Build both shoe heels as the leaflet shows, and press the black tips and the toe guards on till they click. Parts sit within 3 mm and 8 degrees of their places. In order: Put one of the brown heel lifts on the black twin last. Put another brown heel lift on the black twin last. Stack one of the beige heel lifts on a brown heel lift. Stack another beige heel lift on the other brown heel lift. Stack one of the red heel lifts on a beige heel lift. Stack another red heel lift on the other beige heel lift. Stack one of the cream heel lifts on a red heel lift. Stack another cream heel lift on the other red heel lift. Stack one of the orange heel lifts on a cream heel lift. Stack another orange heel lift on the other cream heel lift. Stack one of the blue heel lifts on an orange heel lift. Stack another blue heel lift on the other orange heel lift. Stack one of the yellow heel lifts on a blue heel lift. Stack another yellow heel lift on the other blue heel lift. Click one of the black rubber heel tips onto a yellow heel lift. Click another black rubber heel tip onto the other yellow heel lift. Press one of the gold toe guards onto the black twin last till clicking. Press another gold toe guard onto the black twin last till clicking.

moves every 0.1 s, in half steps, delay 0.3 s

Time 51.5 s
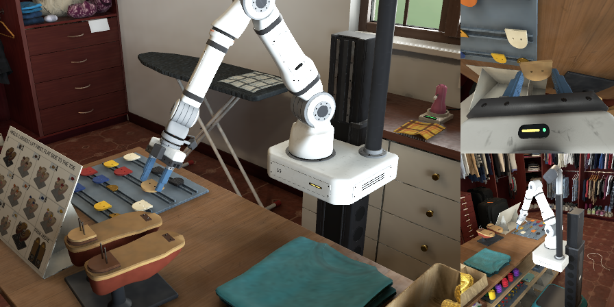C524 R433670580453585475572521433057e511547620

R483462379506514502500
R485466379504516498500
R485466377502516496500
R485470375500516492500
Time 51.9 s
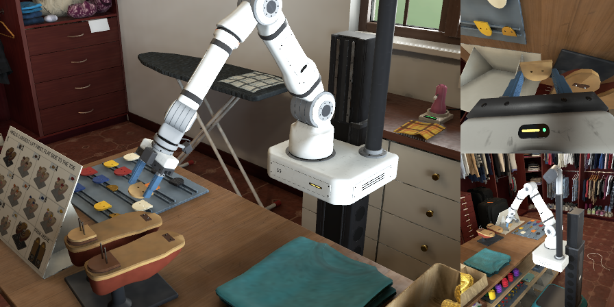C524 R429661555447584484567529432057e514549608

R487474375497514488500
R487478373493512486500
R486480371489510485500
R486482369485508485500
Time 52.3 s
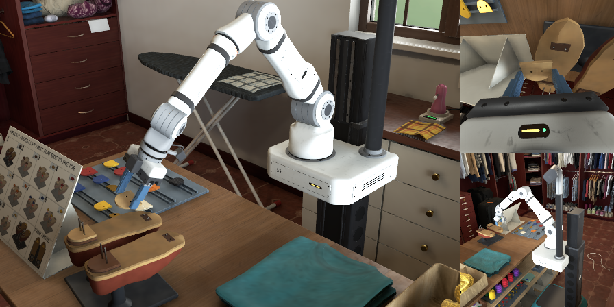C524 R426655529450586491560527424057e513557594

R486486371481504487500
R487492377479502489500
R488498393481500491500
R489502420486498495500
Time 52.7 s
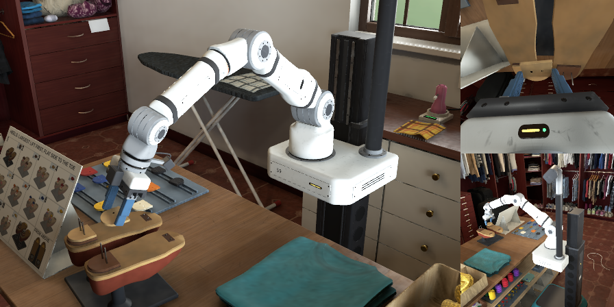C524 R424651502460591488557514419057e507573580

R491502450488498497500
R495498478
R498498494
hold
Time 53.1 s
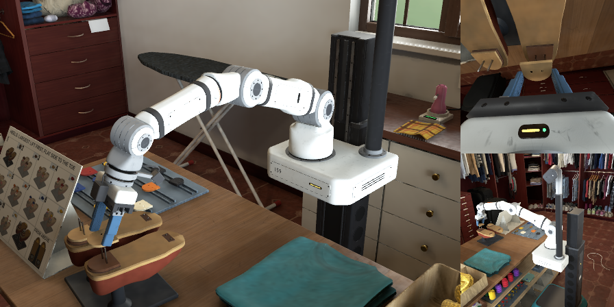C524 R422651482465591478558502418057e501594568

hold
hold
R500504502
R502510502500498502500
R502514502
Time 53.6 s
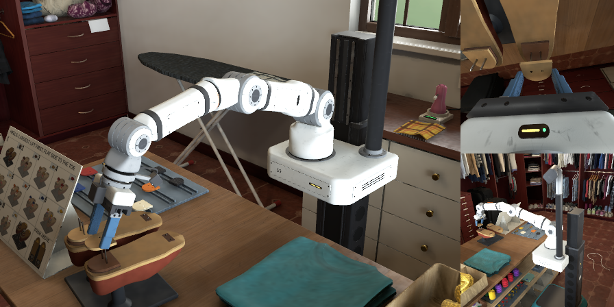C524 R422651481466591475558500418057e500598567

R502514502
R500518500
R500520500
R500526500
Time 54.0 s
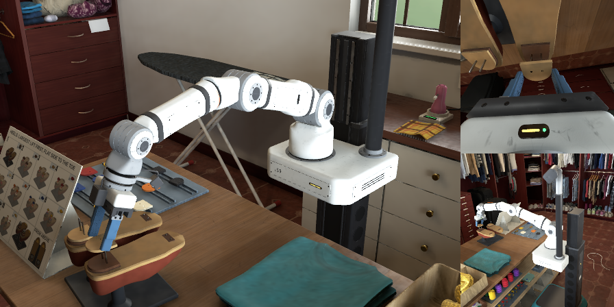C524 R422653481465590475558500419057e501597568

R500528502
R500530502
R500526500
R500520500
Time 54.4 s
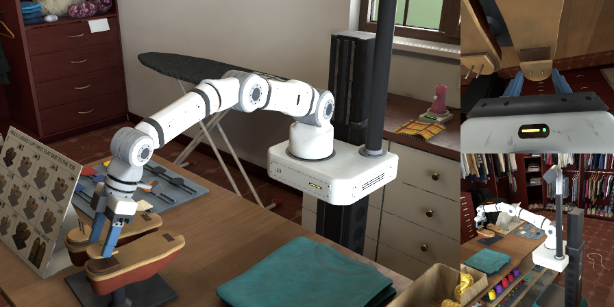C524 R422657481465590475558500419057e500597567

R500512500
hold
hold
R500500500
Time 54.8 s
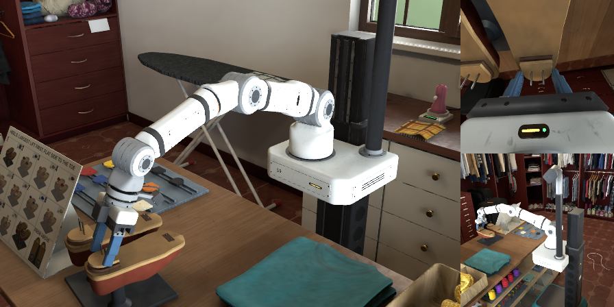C524 R422663481465590475558500419057e500599567

hold
R500500500500500500515
R500500500500500500511
hold
hold
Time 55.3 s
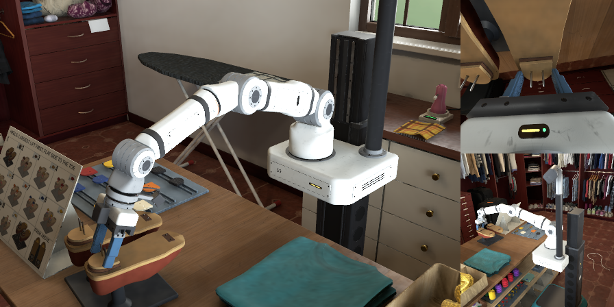C524 R422663481465590475558500419057e500599567

R500496502
R500478502
R500454506
R502434526500502500500
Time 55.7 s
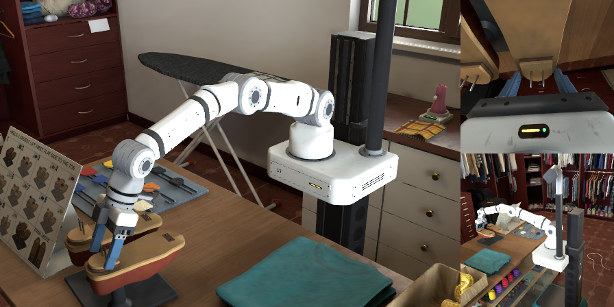C524 R422663481465590475558500419068e500599567

R501428556
R499440592504502496500
R499462618510500491500
R499486628511498489500
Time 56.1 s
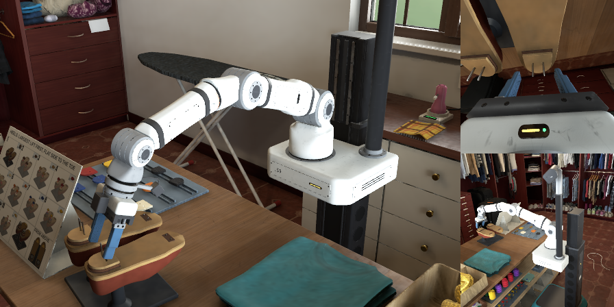C524 R422656483465590475558500419068e501594569

R500498632511496487500
R498508634511494487500
R496514634509494487500
R494520631507494488500
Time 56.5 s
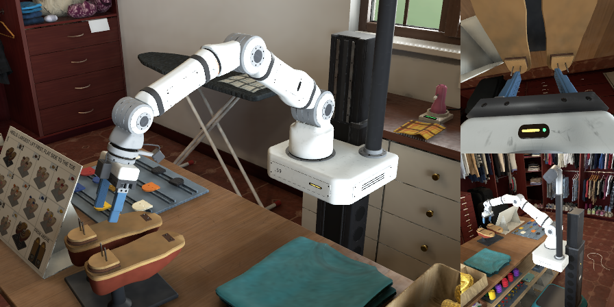C524 R422647505469593479558501419068e503574582

R494520631505494490500
R491524629503492490500
R489526627503492490500
R485530627502492492500
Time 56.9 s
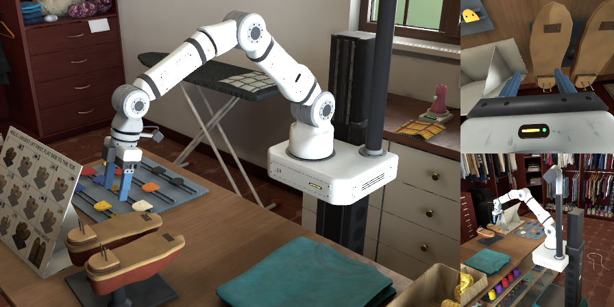C524 R421649532478596484562501421068e503563596

R485530625500494494500
R485532625498494494500
R481532623496496496500
R479536623496496496500
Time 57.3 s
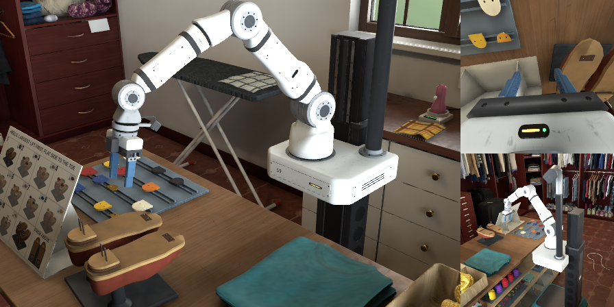C524 R419655559484598484566498425068e501558608

R479534623496496498500
R477536622496498500500
R475536620496500502500
R473538620496500504500
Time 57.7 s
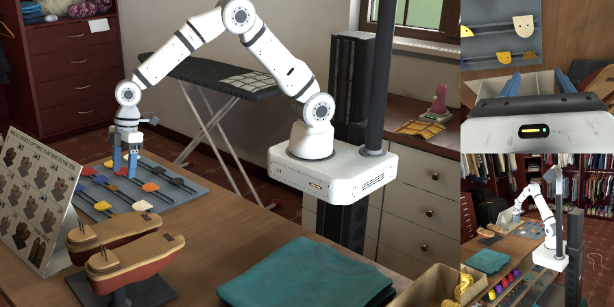C524 R415662584488597481569494427068e497557620

R471540620496500506500
R469540620498502506500
R467540618498502508500
R467542618498502508500
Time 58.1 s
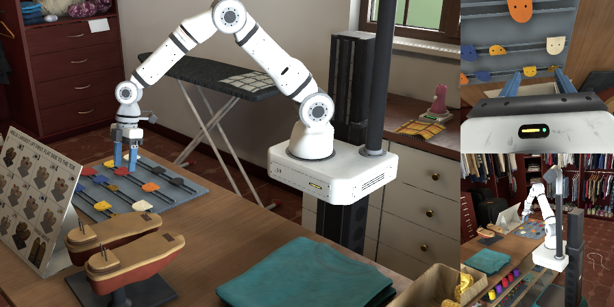C524 R409669610487597477570493429068e492559632

R465542618500504508500
R464540612500506508500
R468536600501504510500
R476528575500502508500
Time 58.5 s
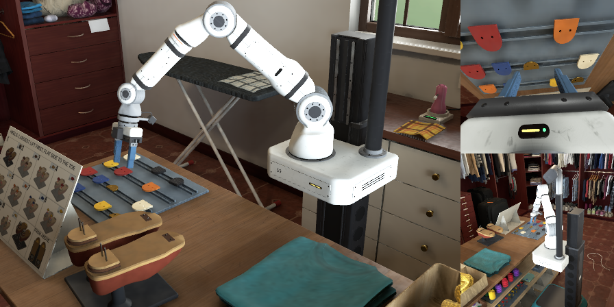C524 R403678634482595476569495428068e486565645

R483518549502502506500
R491510523
hold
hold
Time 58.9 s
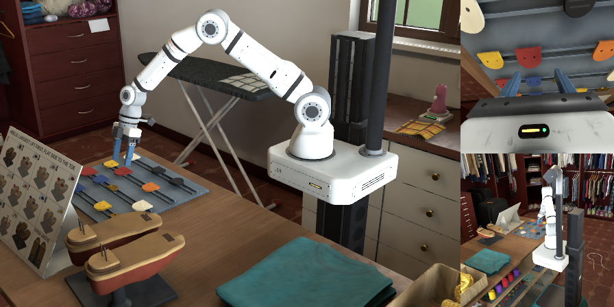C524 R396686655476594476568499426068e481572655

hold
hold
R500512498
R502526496
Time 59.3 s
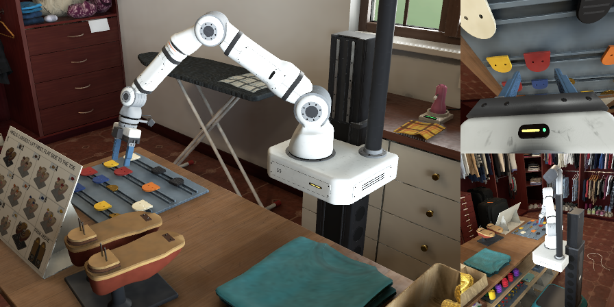C524 R395687658474594477567500426068e480573657

R502534496
R500530498
R500524500
R500516500
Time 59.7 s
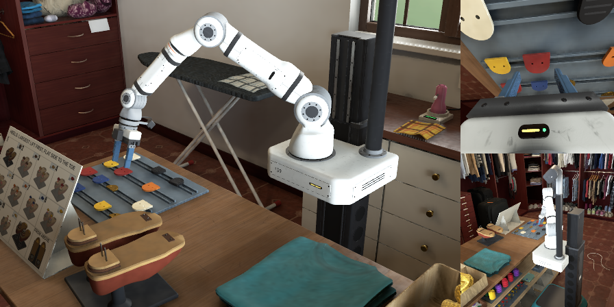C524 R395690658475594477567500426068e479575657

R500508500
hold
hold
hold
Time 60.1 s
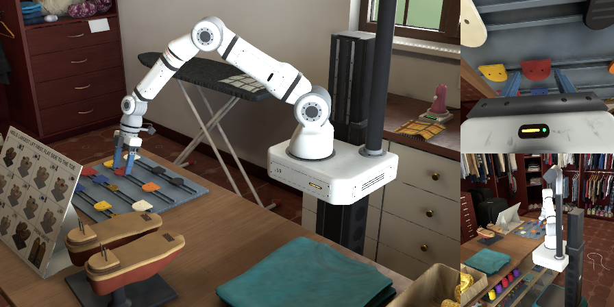C524 R395695657475594477567500426068e477577657

R500500500500500500460
R500500500500500500460
R500500500500500500460
hold
R500498500500500500460
R500498500500500500490
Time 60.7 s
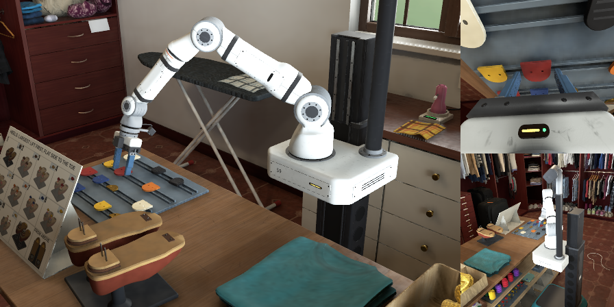C524 R395695657474594477567500426063e477578657

R502486500500500500490
R504464498500500500490
R513438481500498502500
R531418454500494504500
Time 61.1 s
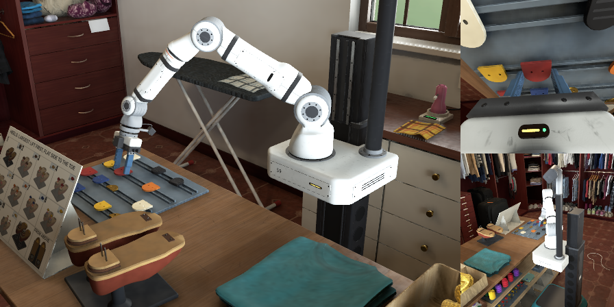C524 R395695657475594477567500426054e477578657

R548414427500492502500
R559422410498492496500
R560434400498494492500
R560444394497494488500
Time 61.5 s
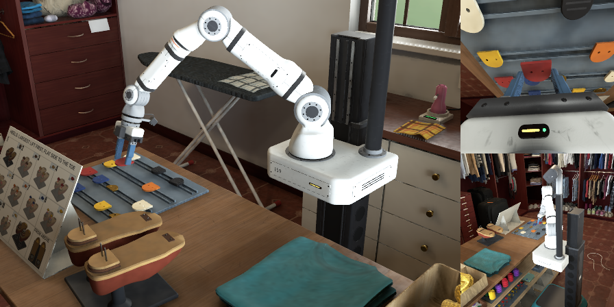C524 R399682651473593477569502427054e483569654

R558448388497494486500
R555454385499494486500
R549458381501496488500
R543462377501496488500
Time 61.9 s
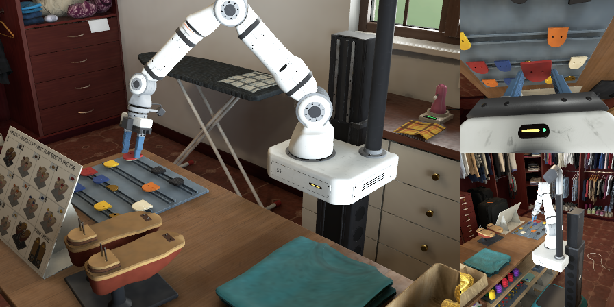C524 R412668630479595475572497430054e495556644

R535464376503496488500
R529468374503496490500
R521468373506498492500
R513472371506500494500
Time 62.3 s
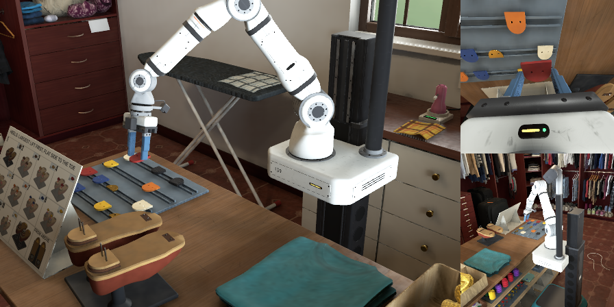C524 R422660605489596475573491433054e503550633

R503474372506502498500
R494478370506504500500
R486480371506506502500
R480484369504506504500
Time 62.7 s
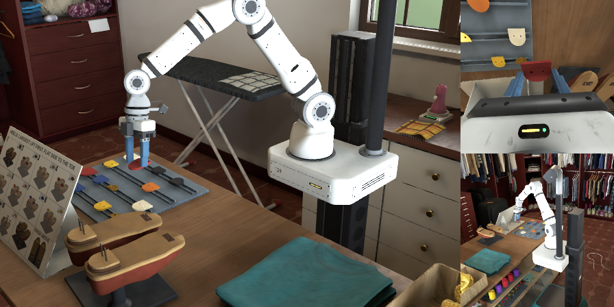C524 R426653579494598479573490433054e505551621

R471488371502508506500
R463490372501510510500
R455494372499512512500
R451498373495512514500
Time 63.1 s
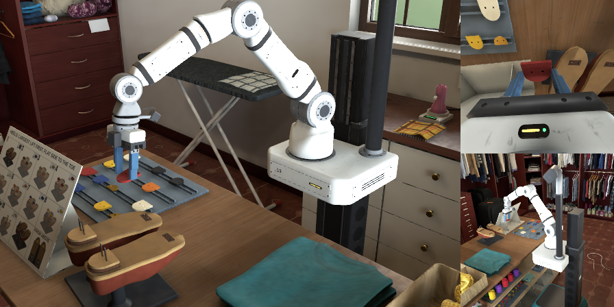C524 R423649552492598484571494430054e502558607

R445504381493514516500
R443508389491514517500
R449512409491510515500
R460512436491508513500
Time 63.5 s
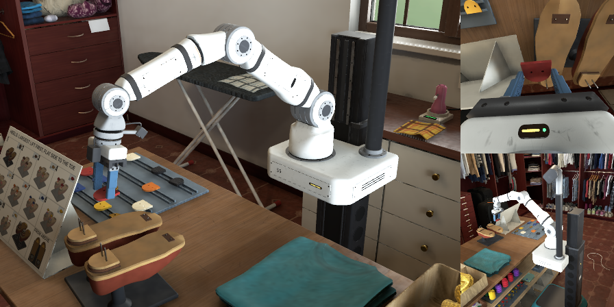C524 R413648525483597484565499424054e496572592

R476508463492506508500
R489502487
hold
hold
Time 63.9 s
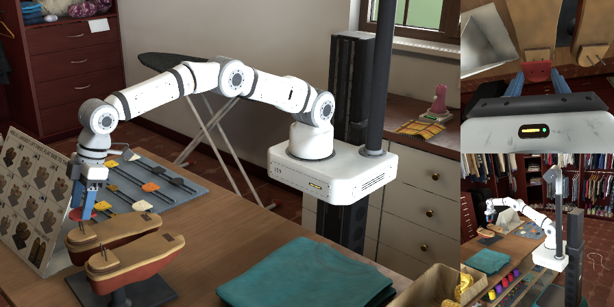C524 R404651508473594481559500419054e490591581

hold
hold
R500504500
R500510500
R500514500
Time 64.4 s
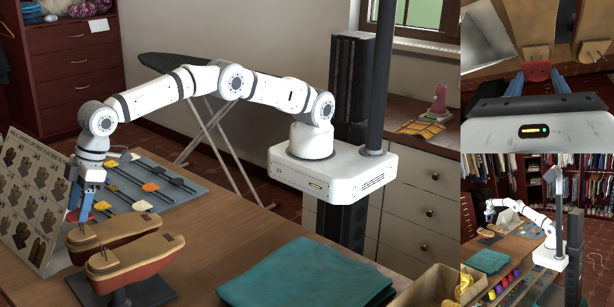C524 R403651508472594480558500419054e490593580

R500514500
R500516502
R500518502
R500522500
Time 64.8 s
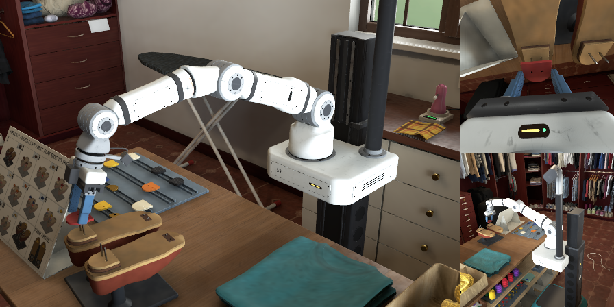C524 R403653507472594480558500419054e490593580

R500524500
R502524500
R502522500
R500516500
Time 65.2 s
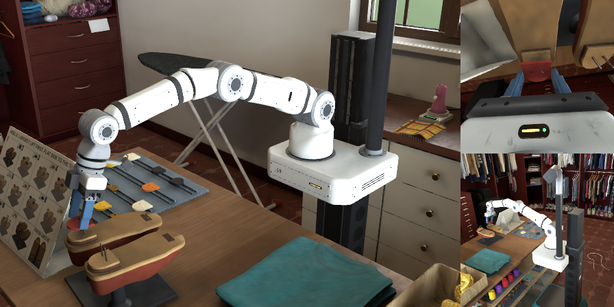C524 R403657507472594480558500419054e489594580

R500512500
hold
hold
R500500502
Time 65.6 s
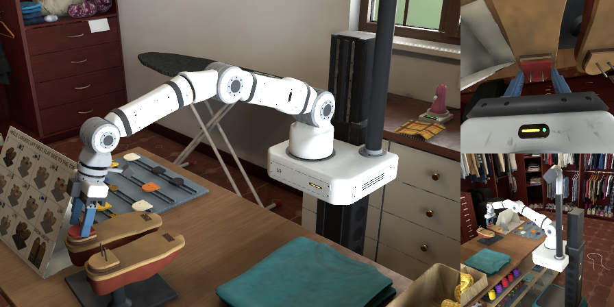C524 R403661507472594480558500419054e489595579

hold
R500500500500500500514
R500500500
hold
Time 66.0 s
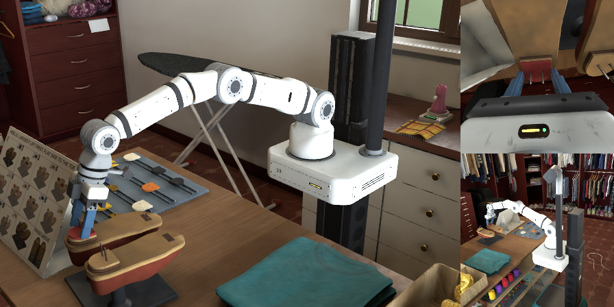C524 R403662507472594480558500419054e489595579

hold
R500494500
R500474500
R500448502
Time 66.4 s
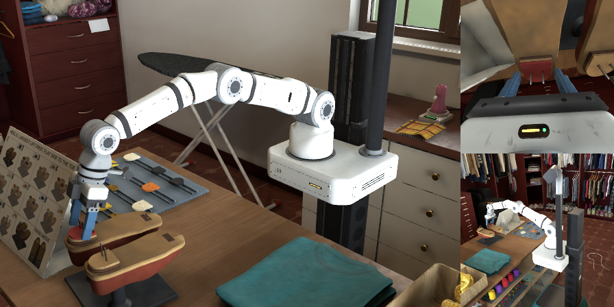C524 R403662507472594480558500419068e489595579

R496412508496500506500
R493388518491502511500
R488374537489500513500
R483380555491498511500
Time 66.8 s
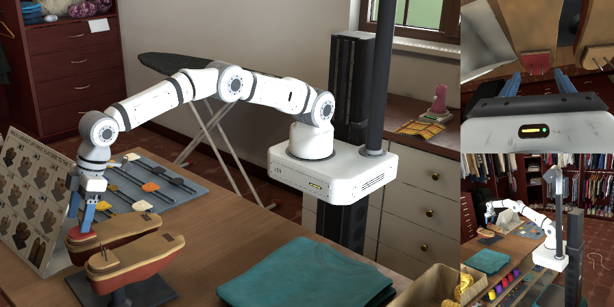C524 R403655508472594480558500419068e489594580

R478398575494498508500
R474420596498498506500
R471446614
R469468624502500498500
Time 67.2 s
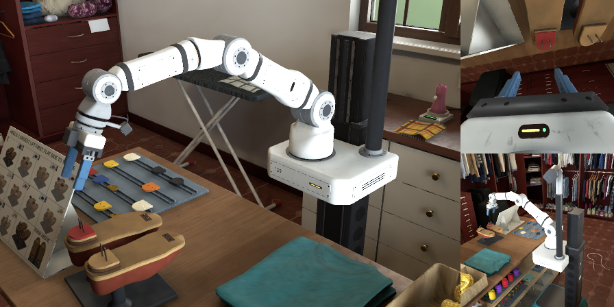C524 R400631516464589473558499419068e494578588

R467492628504500496500
R467508628506498496500
R469524626506498496500
R469532626504496496500
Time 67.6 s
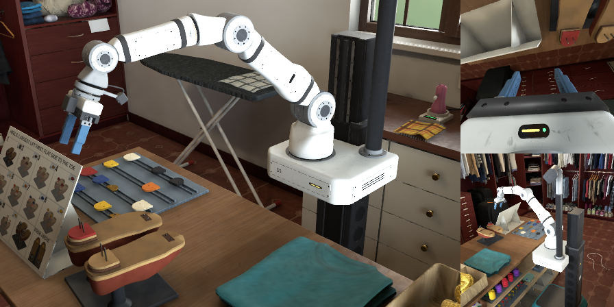C524 R394620540463589473559500419068e495566601

R471540624504496494500
R471546622504496494500
R471552618502496496500
R471556616502496496500
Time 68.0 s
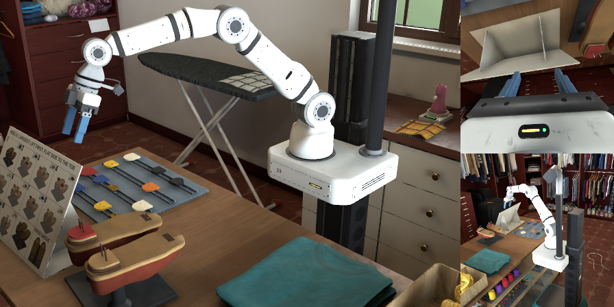C524 R387626566466591475561501421068e493562613

R473560616502496496500
R473564614500496498500
R474566612498496498500
R474568610500496498500
